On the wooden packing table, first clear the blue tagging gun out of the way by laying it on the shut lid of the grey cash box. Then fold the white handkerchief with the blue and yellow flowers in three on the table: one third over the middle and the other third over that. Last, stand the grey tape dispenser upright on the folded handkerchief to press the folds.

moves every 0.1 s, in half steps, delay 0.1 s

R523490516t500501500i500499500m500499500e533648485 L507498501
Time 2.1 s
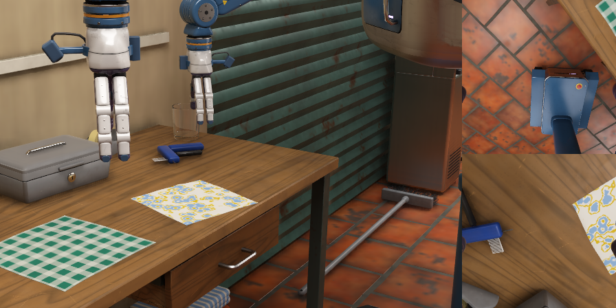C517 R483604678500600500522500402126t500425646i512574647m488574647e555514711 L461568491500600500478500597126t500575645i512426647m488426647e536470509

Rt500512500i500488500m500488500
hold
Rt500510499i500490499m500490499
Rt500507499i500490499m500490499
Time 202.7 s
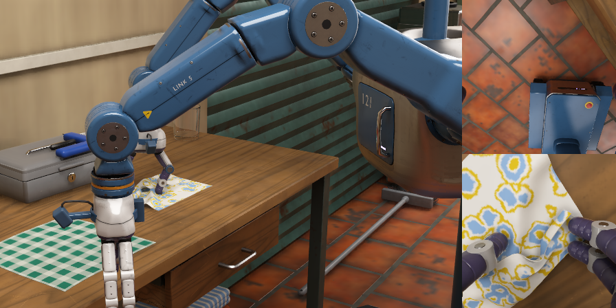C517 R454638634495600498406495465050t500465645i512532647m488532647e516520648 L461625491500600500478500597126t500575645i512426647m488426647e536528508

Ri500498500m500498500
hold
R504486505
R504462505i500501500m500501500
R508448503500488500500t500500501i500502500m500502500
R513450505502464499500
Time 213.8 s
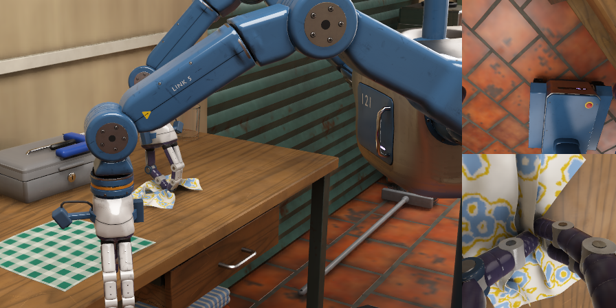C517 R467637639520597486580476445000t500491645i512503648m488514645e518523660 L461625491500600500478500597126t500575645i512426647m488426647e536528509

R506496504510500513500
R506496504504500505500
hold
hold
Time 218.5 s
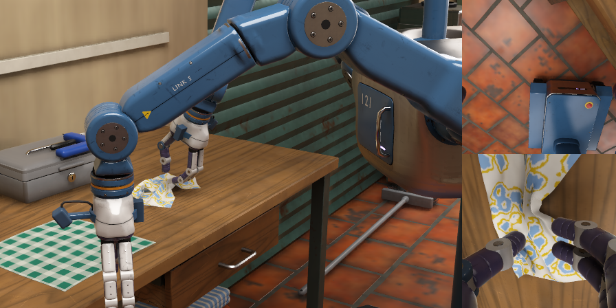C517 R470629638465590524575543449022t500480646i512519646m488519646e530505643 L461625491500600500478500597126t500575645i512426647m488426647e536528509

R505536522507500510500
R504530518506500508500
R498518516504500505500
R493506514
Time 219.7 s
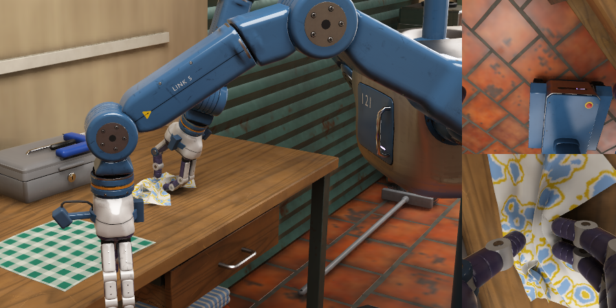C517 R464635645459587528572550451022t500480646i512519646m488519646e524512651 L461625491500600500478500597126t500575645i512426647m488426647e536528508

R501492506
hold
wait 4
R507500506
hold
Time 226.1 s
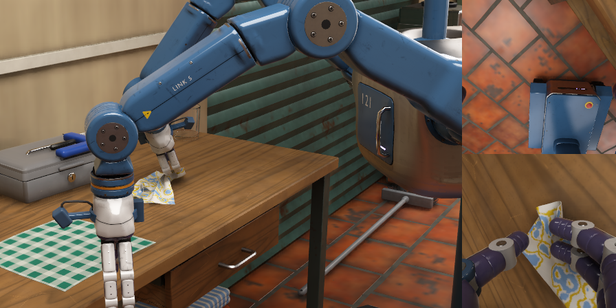C517 R466630660516577562531555423017t500483645i512517647m488517647e513522637 L461625491500600500478500597126t500575645i512426647m488426647e536528508

hold
hold
hold
hold
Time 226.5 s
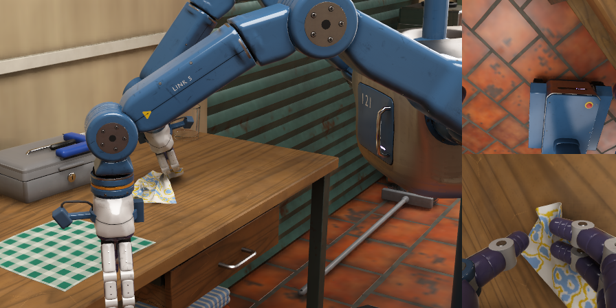C517 R466629660515577562531556423017t500483645i512517647m488517647e513522637 L461625491500600500478500597126t500575645i512426647m488426647e536528508

hold
R509482496488502507500
R515466489476506515500
R521470482470508516500
R522486475469508514500
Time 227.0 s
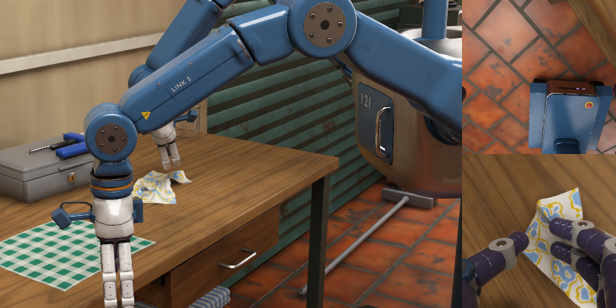C517 R467626658511584553526549417018t500482645i512517647m488517647e517517641 L461625491500600500478500597126t500575645i512426647m488426647e536528509

R520496471469510514500
R518498470468510512500
R518496472468510512500
R520496476470508511500
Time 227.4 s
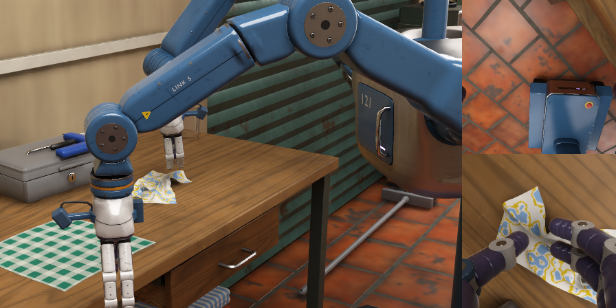C517 R470625651505595531516530406018t500482645i512517647m488517647e525511650 L461625491500600500478500597126t500575645i512426647m488426647e536528508

R520496480474508509500
R516498486481506506500
R510498493489504505500
hold
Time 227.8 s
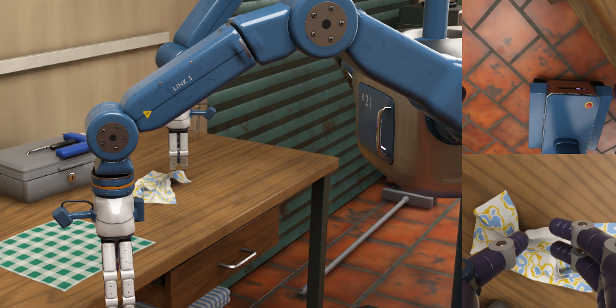C517 R472625645499599514510514401018t500482645i512517647m488517647e531510661 L461625491500600500478500597126t500575645i512426647m488426647e536528508

R506498504500500500500
hold
R505500502t500494500i500506500m500505500
R502508484495498498500t500492500i500508500m500507500
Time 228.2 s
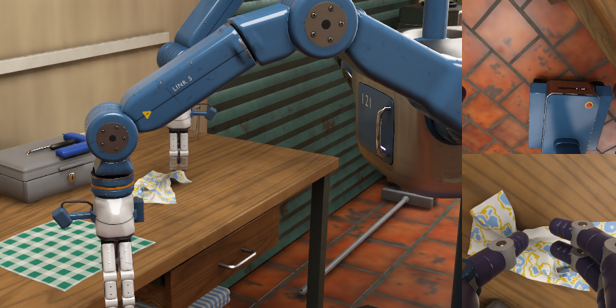C517 R472625645499599514510514401020t500481645i512518647m488518647e531509661 L461625491500600500478500597126t500575645i512426647m488426647e536528508

R496518462488496499500
R492524451487496499500
R492524451487496499500
R494520461488496499500
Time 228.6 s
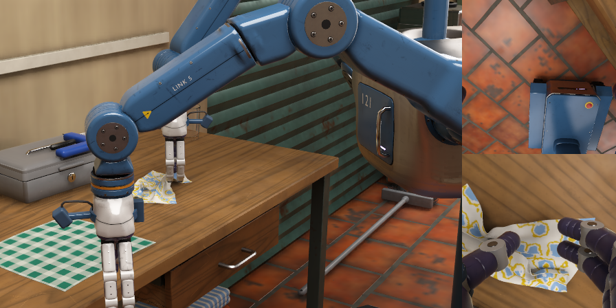C517 R470629636499600507512507401032t500475645i512524647m488524647e527510654 L461625491500600500478500597126t500575645i512426647m488426647e536528509

R498518470491498500500
R501518482494498501500
R503518492496498500500
R504518498
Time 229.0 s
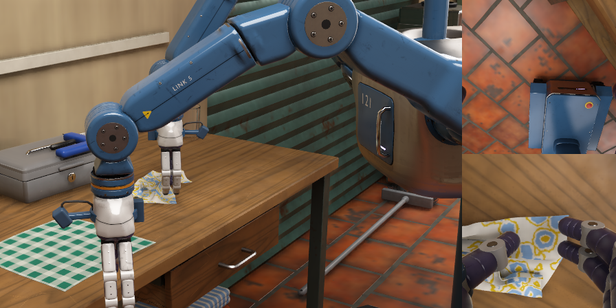C517 R469634630500600501515501401033t500475645i512525647m488524647e522512647 L461625491500600500478500597126t500575645i512426647m488426647e536528509

R503518503
R504516505
R504514505
R504508505
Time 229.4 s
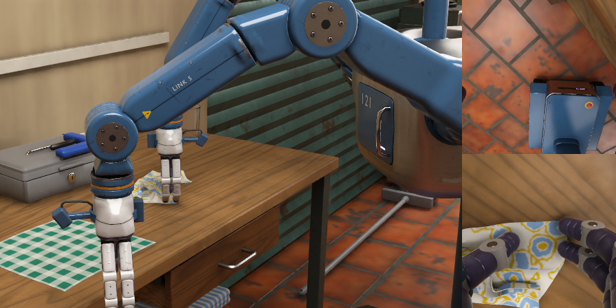C517 R469638629500600500515500401033t500475645i512525647m488524647e520514646 L461625491500600500478500597126t500575645i512426647m488426647e536528509

hold
hold
R504502505498502501500t500505500i500495500m500495500
R504502505496502500500
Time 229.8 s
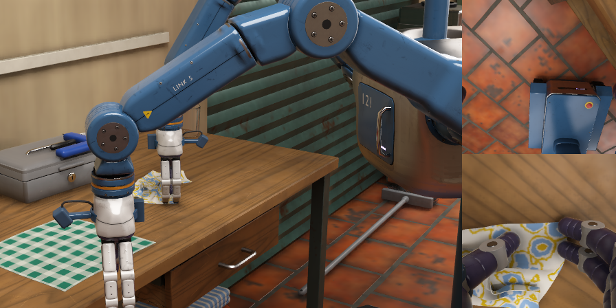C517 R469638629500600499515499401031t500475645i512523647m488523647e520515647 L461625491500600500478500597126t500575645i512426647m488426647e536528509

Rt500505500i500495500m500495500
Rt500504500i500495500m500495500
Rt500504500i500495500m500495500
Rt500504500i500495500m500495500
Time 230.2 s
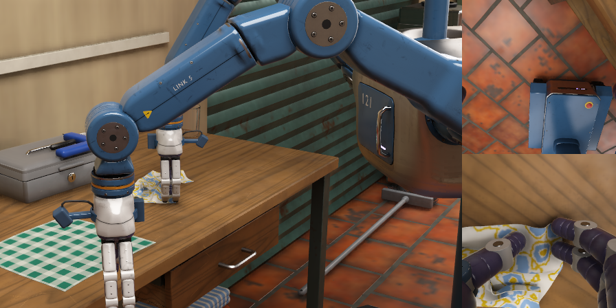C517 R469638629500600498514498401020t500481645i512518647m488517647e520515648 L461625491500600500478500597126t500575645i512426647m488426647e536528508

Rt500504500i500495500m500495500
Rt500504501i500495500m500495500
Rt500503501i500495500m500495500
Rt500504500i500495500m500495500
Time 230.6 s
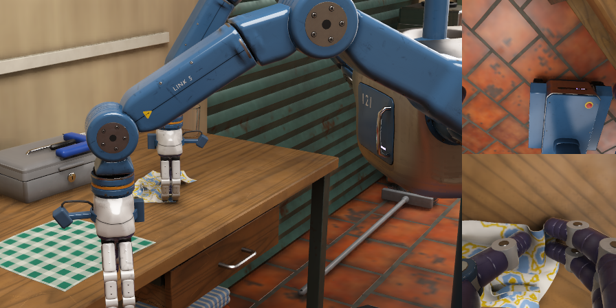C517 R469638629500600498514498401008t500486645i512511647m488511647e520515648 L461625491500600500478500597126t500575645i512426647m488426647e536528509

Rt500505500i500495500m500495500
Ri500495500m500495500
Rt500499500i500494500m500494500
Rt500499500i500493500m500494500
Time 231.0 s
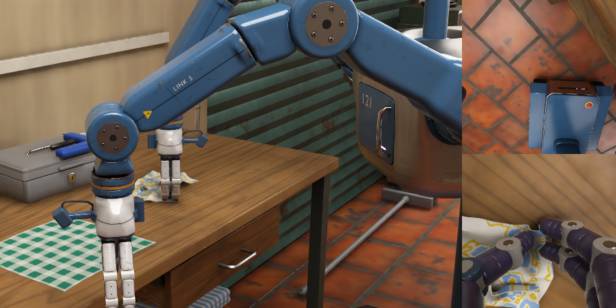C517 R469638629500600498514498401000t500489645i512507647m488505647e520515648 L461625491500600500478500597126t500575645i512426647m488426647e536528509

Ri500494500m500495500
Rt500502500i500499499m500499499
R505504507t500506498i500497498m500497498
Rt500509497i500495497m500495497
hold
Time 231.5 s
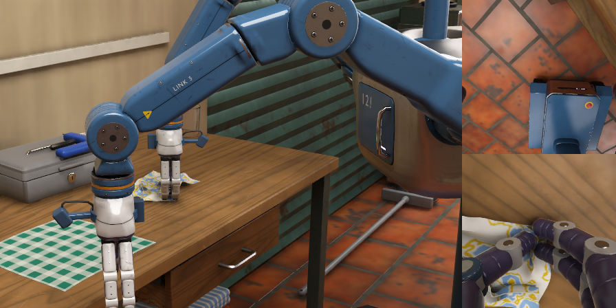C517 R469638629500600498514498401000t500489645i512503646m488502646e520515648 L461625491500600500478500597126t500575645i512426647m488426647e536528509

hold
R504498505502500499500
R504496505504500500500
hold
R504494505
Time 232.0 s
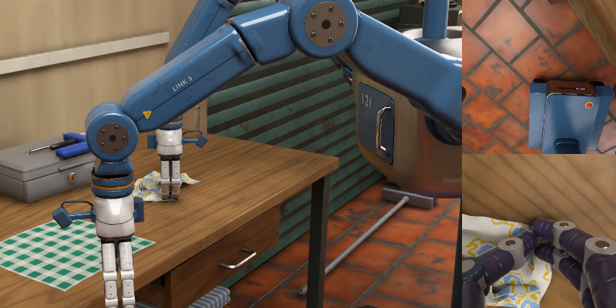C517 R469638629500600500515500401000t500490645i512502646m488502646e520515647 L461625491500600500478500597126t500575645i512426647m488426647e536528509

R502490505502504499500
R501484506500508500500
R498482505500512500500
R499482507500512500500
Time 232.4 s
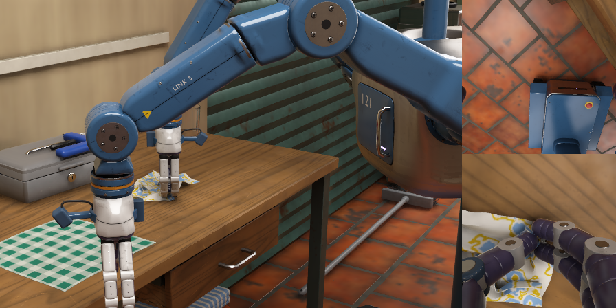C517 R468636630500600500512500401000t500490645i512502646m488502646e521514647 L461625491500600500478500597126t500575645i512426647m488426647e536528509

R499480507500512500500
R499480507501512502500
R502488505
R504496505502502499500
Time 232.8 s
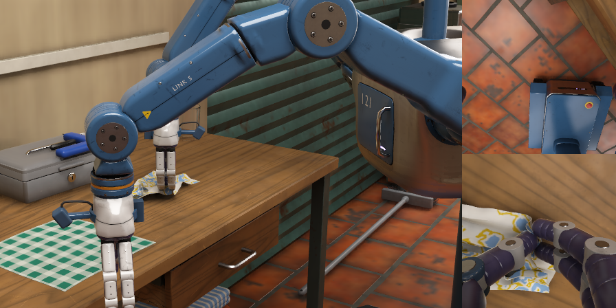C517 R467633630500600500503500400000t500490645i512502646m488502646e523512648 L461625491500600500478500597126t500575645i512426647m488426647e536528508

hold
hold
hold
hold
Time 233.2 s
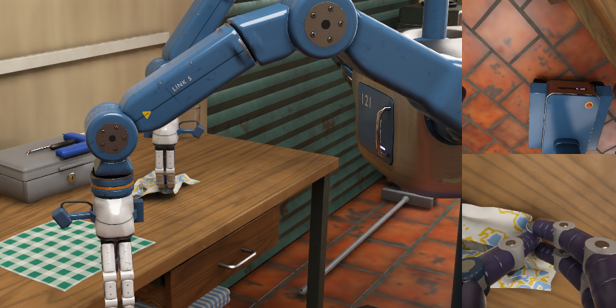C517 R467632630500600500502500400000t500491645i512502646m488502646e523512648 L461625491500600500478500597126t500575645i512426647m488426647e536528508

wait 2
R493500494500510500500
R484502488500522500500
R478500486499528498500
R474494492499530492500
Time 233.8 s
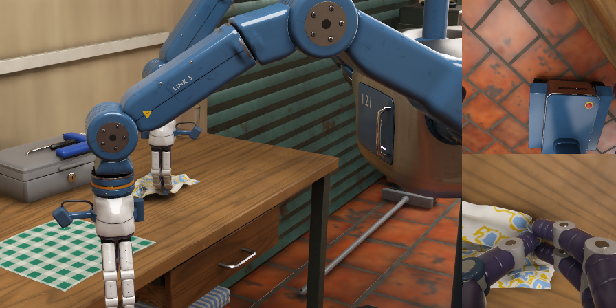C517 R465633629500600500495500400000t500491645i512502646m488502646e521513645 L461625491500600500478500597126t500575645i512426647m488426647e536528509

R474490501497530488500
R474488505495526485500
R474488509495524483500
R474490511495520485500
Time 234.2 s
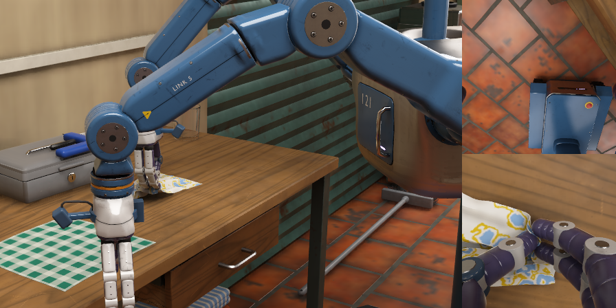C517 R459631627509600497474500403000t500491645i512502646m488502646e517518642 L461625491500600500478500597126t500575645i512426647m488426647e536528509

R486494508498512490500
hold
hold
hold
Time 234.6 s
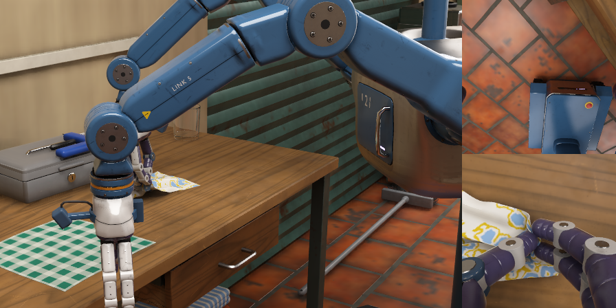C517 R455630628516598494465500406000t500491645i512502646m488502646e513522643 L461625491500600500478500597126t500575645i512426647m488426647e536528509

hold
R491496510501506497500
R479494516502512495500
R477496517502516495500
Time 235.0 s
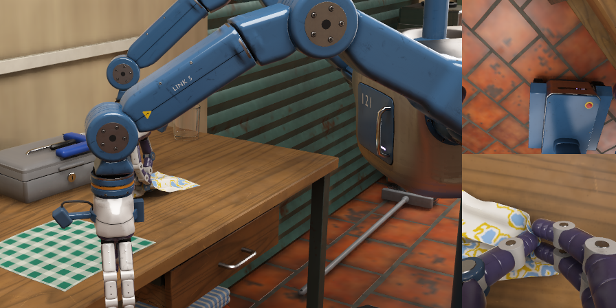C517 R454630629517598494463500407000t500491645i512502646m488502646e513523643 L461625491500600500478500597126t500575645i512426647m488426647e536528508

R478496519502516495500
R478498519502514495500
R478502519502514495500
R481504517502514495500
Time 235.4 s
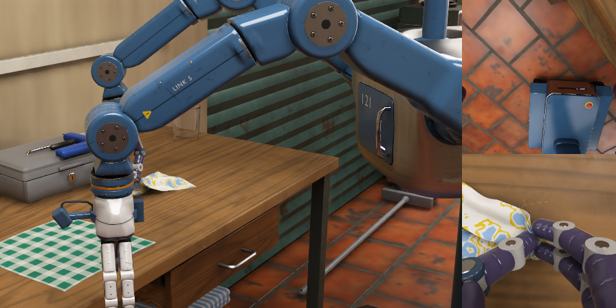C517 R448630632521598493453503412000t500491645i512502646m488502646e509529643 L461625491500600500478500597126t500575645i512426647m488426647e536528509

R484502518501512497500
R492500512502508499500
hold
hold
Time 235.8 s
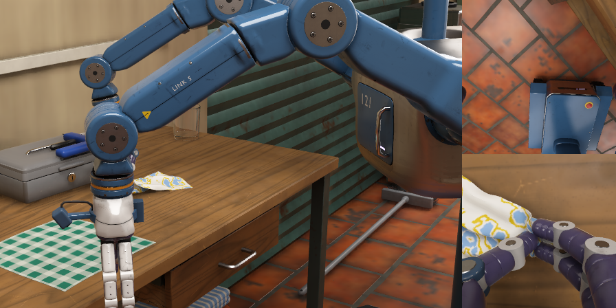C517 R443631635523597492447505416000t500491645i512502646m488502646e506535643 L461625491500600500478500597126t500575645i512426647m488426647e536528508

hold
R505498502500500500500
R514496498499496503500
R528494490501490508500
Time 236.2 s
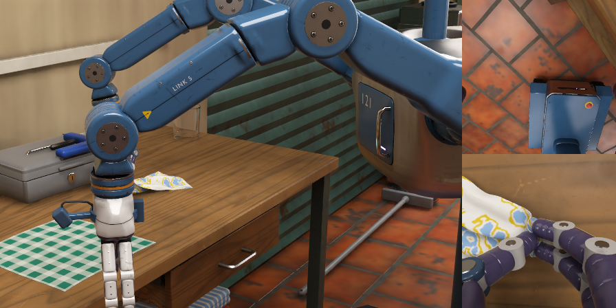C517 R444631635523597492447505415000t500491645i512502646m488502646e507534643 L461625491500600500478500597126t500575645i512426647m488426647e536528509

R541492484502486514500
R547492482503484516500
R547494482503482516500
R544500481503478516500
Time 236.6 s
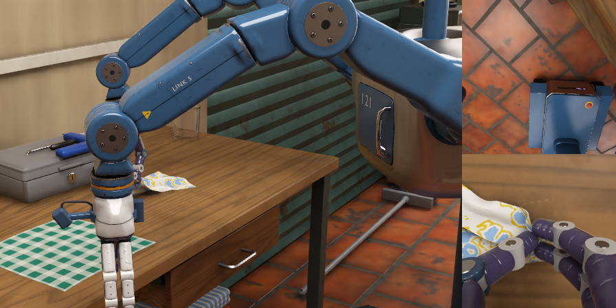C517 R450630632515599495455502411000t500491645i512502646m488502646e512525644 L461625491500600500478500597126t500575645i512426647m488426647e536528509

R544506481505476515500
R547510482505476515500
R545512482503478512500
R539516485501478506500
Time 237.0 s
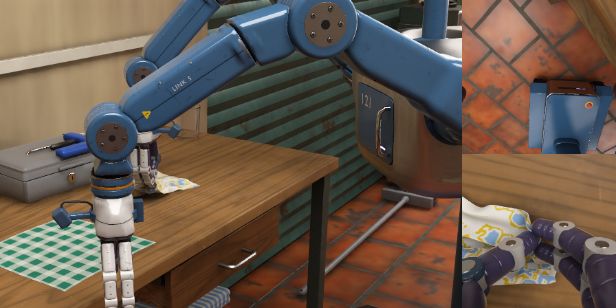C517 R460632626502600500473500404000t500491645i512502646m488502646e519515641 L461625491500600500478500597126t500575645i512426647m488426647e536528509

R536520488502480504500
R533522490501482502500
R525516493500486500500
hold
